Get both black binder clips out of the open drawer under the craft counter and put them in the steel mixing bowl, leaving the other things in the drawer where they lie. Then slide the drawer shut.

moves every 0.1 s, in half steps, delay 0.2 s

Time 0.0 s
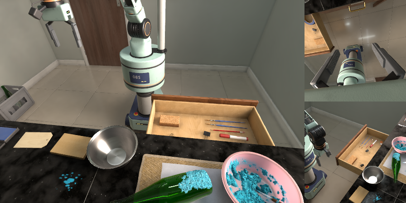C540 R419556401501600500401501514080e457486486

hold
R504500501
R509502498
R520504495500502500500
R533508492500504500500
R550512488500506500500
R567516486500508500500
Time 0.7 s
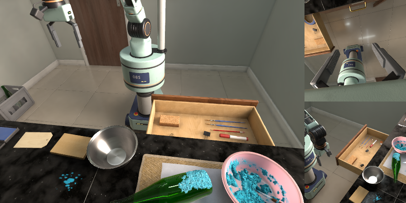C540 R421557400501600500401501515080e458486486

R583520481500508500500
R595524480500510500500
R605530476500510500500
R611536474500512500496
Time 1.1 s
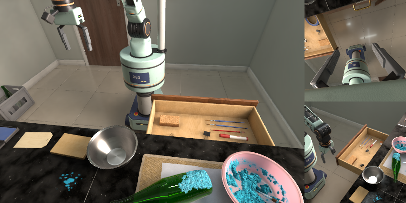C540 R432560397501600500402501519080e461485486

R614542472500512500500
R618546471500514500493
R618550473500514500500
R620554474500514500497
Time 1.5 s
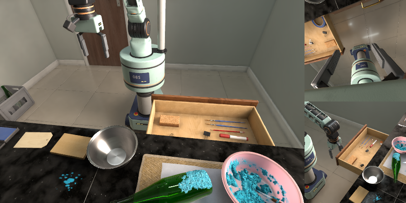C540 R450566393500600500403500526073e466486483

R618558473500512500500
R616560471498512500497
R614564470498512500500
R612570470498514500497
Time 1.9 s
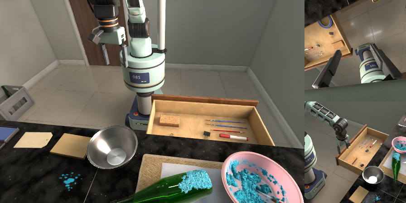C540 R468575388500600500405500533067e472488478

R608576471500514500500
R603580474500514500497
R596584476500512500500
R594588478500514500497
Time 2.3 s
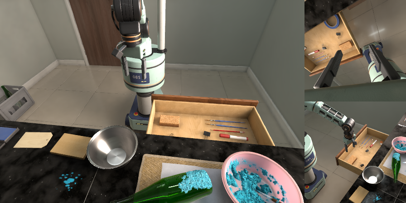C540 R485586384500600500408500540061e478492471

R590594479500514500500
R585600480498514500497
R579606480498512500500
R570612482499512498500
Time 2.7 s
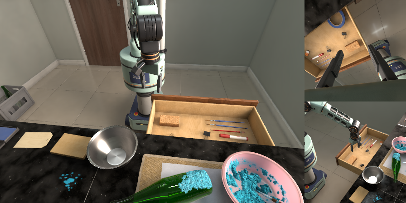C540 R500601380500600500411500546055e485499463

R562614482500512498500
R553618486500514500500
R544616488
R535616492498506500503
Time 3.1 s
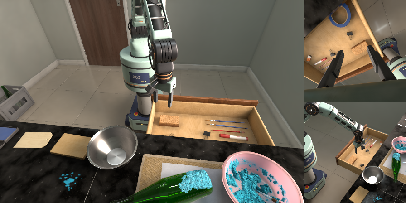C540 R510619377500600500415500552055e491508454

R526608494
R519598496
R513584497
R508572500500500500503
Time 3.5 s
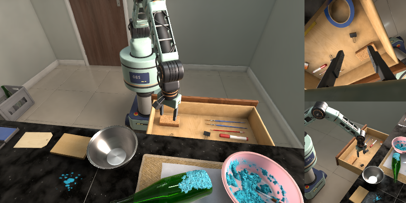C540 R515636376500600500416500555056e495518447

R504556499500500500496
R502540500
R500522500
R500510502500500500505
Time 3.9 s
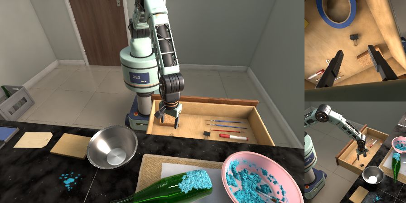C540 R516647375500600500416500555059e497524444

hold
hold
hold
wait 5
R500508500498500500503
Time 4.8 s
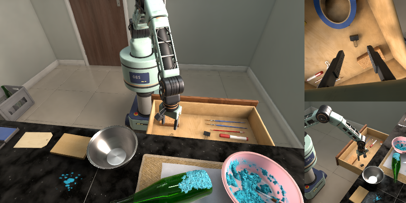C540 R516648376500600500416500555054e497525443

R500518500498500500493
R500534500
R500546498500500500490
R502554499
R502558499500502500500
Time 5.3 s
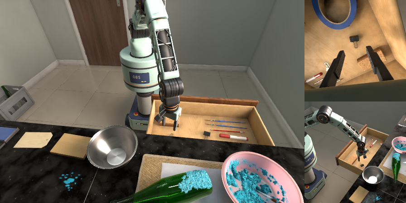C540 R516652375501600499416501555044e498527442

R502560499
R500558498
R500550500
R500538500
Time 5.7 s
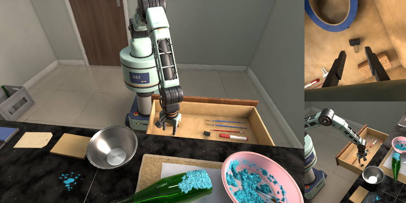C540 R517661375500600500417501555044e499534439

R500524500
hold
hold
hold
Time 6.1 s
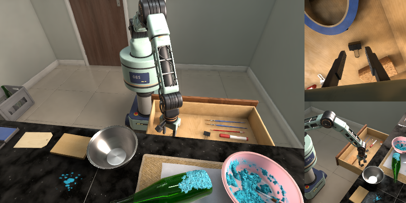C540 R517667375501600499417501555044e499537437

hold
R500502502
R500506502
R500510502
R500514500
R500514500
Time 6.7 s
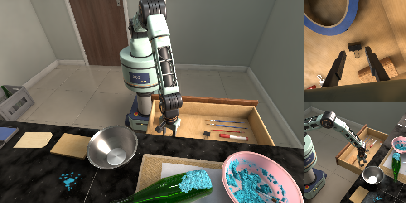C540 R516667375501600499417501555044e499538437

R500516500
R500514500
R500514500
R500514500
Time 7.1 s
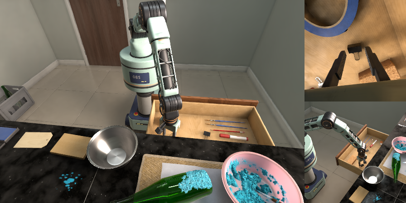C540 R516670375500600499417501555044e500540436

R500514500
R500512500
R500508500
R500506502
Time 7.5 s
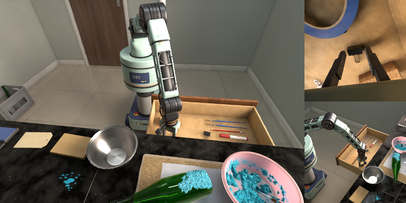C540 R516672375501600499417501555044e500541436

hold
hold
hold
R500498500
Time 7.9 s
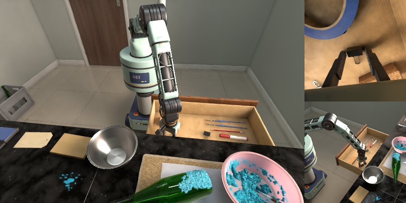C540 R516673375501600499417501555044e500542435

hold
R500498500500500500476
hold
hold
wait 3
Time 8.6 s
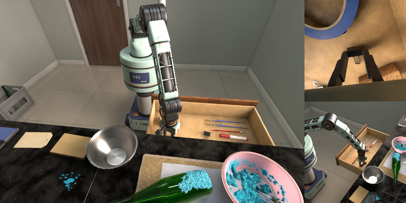C540 R516673375501600499417501555031e500542435

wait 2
R500492500
R500484500
R500468500
R500454500
R500438500
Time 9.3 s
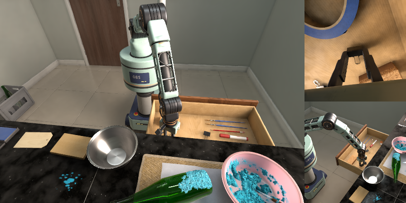C540 R516671375501600499417501555031e500540436

R500422500
R498406501
R496392499e482430531
R495382497
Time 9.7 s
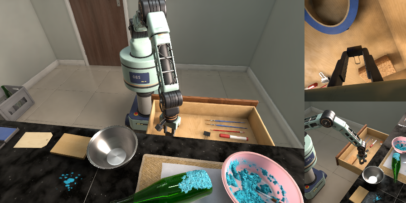C540 R516660375501600499417501555031e499533439

R491374494500500500500
R488372491498500501500
R481370485496500501500
R474372479494500501500
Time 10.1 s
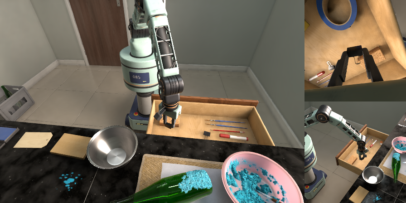C540 R515642374501600499417501555031e496521445

R467374474491500502500
R457380465489500502500
R448386459489500502500
R439394448489500502500
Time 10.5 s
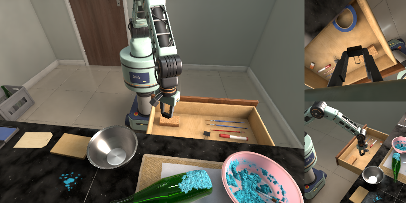C540 R511622370500600494417503555031e493512451

R428402441491500502500
R421414434491500502500
R415426428489498502500
R410442422489498502500
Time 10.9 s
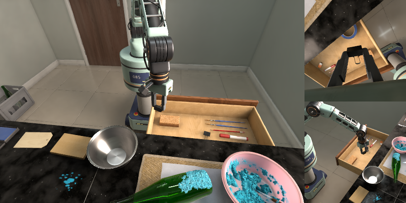C540 R500606362499599489417505555031e488508453

R404454419489500502500
R401470416489500502500
R400486414489500502500
R401502416489500502500
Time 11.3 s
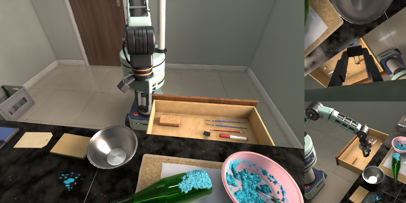C540 R486598349498599484416507554031e481512449

R404520419
R411538427
R417554435
R435568447
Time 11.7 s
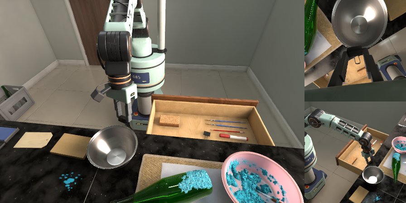C540 R471600336498598480416509554031e474524441

R450572461
R467570474
R481562485
R490548491
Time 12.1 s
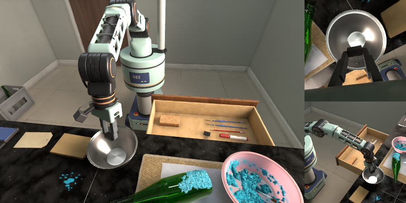C540 R462610329498598480416509554031e470538434

R495534497
R496518499498500500500
hold
hold
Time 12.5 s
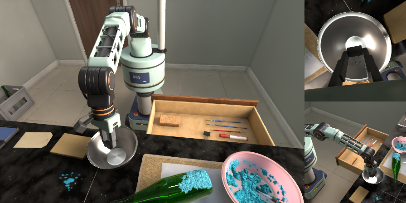C540 R460617328498598479416509554031e469542433

hold
R504498501
hold
hold
R500502500
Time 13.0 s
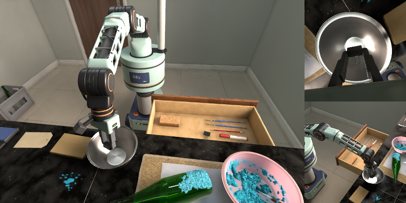C540 R460618328498598479416510554031e469542433

R500506500
R500512502
R500514502
R500514502
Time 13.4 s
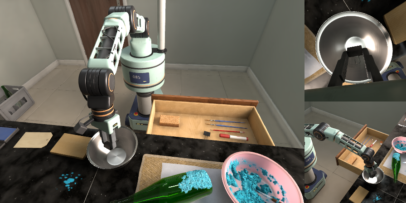C540 R460618328498598479416510554031e469542433

R500514502
R500514500
R500514500
R500514500
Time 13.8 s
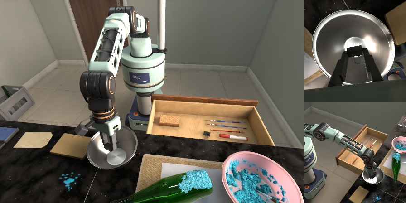C540 R460621328498598479416510554031e469543433

R497514503
R497514503
R498516501
R500514498
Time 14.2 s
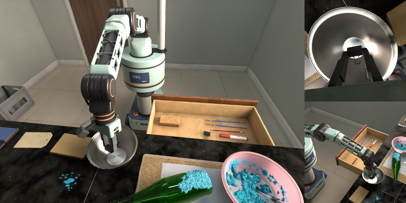C540 R460623329498598479416510554031e468543433

R500514498
R500514498
R500514500
R500514502
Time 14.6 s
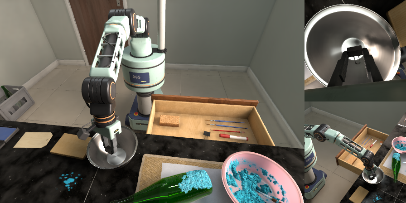C540 R460626328498598479416510554031e468545432

R497514503
R497514503
R498514501
R500514502
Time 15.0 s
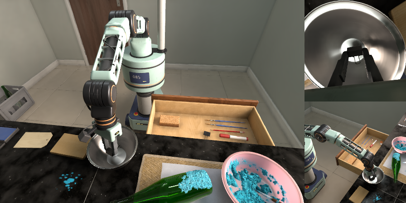C540 R460628328498598479416510554031e468546432

R500516502
R500512502
hold
hold
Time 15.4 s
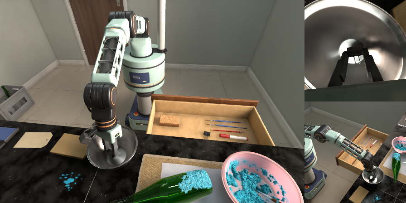C540 R460630328498598479416510554031e468546431

hold
R500502500500500502514
R500502500500500502513
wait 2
R500500500
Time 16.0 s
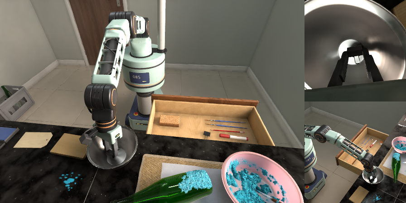C540 R460631328497598479416510554032e468547431

hold
hold
hold
R500498500
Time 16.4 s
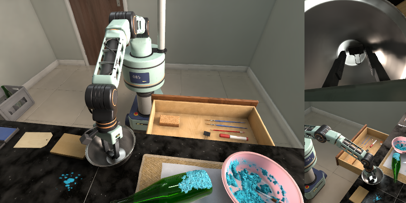C540 R460631328497598479416509554043e469547431

R500496500
R500494500
R502494500
R502494500
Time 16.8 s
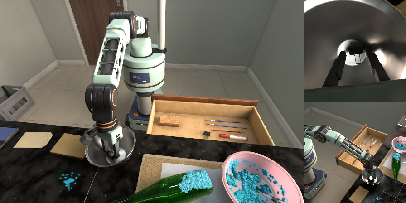C540 R460631328497598479416509554043e469547431

R502490500
R502486500
R502482500
R503470503
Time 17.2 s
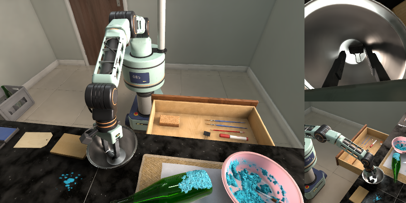C540 R460630328497598479416509554044e469546432

R505458505
R506440508
R510428511
R519416517
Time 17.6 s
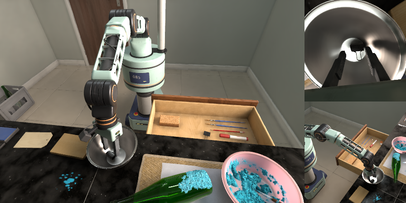C540 R460625329497598479416509554044e469543433

R529408524
R543406533
R558408543
R574418551
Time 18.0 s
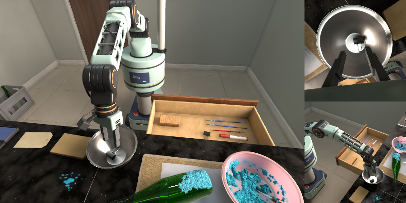C540 R463613331497598478416509554044e471533437

R587430556
R596446561504498499500
R602458562506496499500
R608470563509494498500
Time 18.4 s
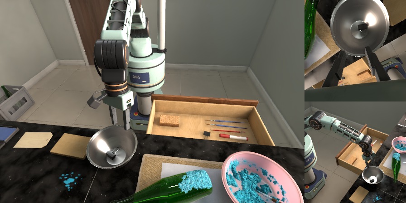C540 R475600339497598478416510554044e478519444

R612480562509492498500
R614488563509492498500
R615496561508492500500e541474526
R615504561508494500500
